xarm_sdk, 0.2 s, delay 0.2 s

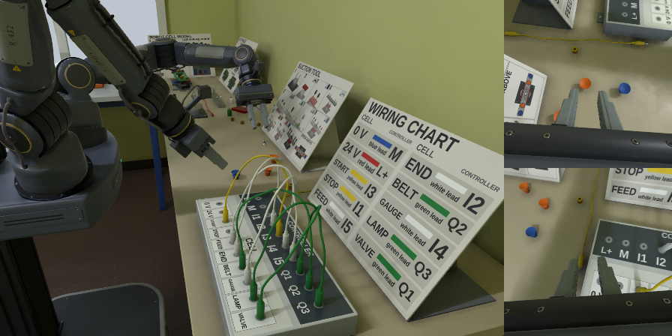R 420 -197 926, 61 20 -77, 31 -95 0, 26. L 590 50 922, 3 -64 -77, -100 -4 0, 26. Base. Camera 304 -966 1267, 23 88 -42, 97 -25 0
right.set_servo_cartesian([420.1, -197.1, 926.4, 179.9, -40.1, 17.8])
right.set_gripper_position(198)
left.set_servo_cartesian([590.2, 49.5, 922.2, -179.7, -40.0, -87.7])
left.set_gripper_position(202)
base.move(0.0, 0.0, 0.0)

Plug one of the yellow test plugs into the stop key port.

right.set_servo_cartesian([417.8, -197.6, 927.5, 180.0, -40.1, 17.8])
left.set_servo_cartesian([587.4, 48.8, 923.7, -179.8, -40.1, -87.7])
base.move(28.3, 17.5, 0.0)
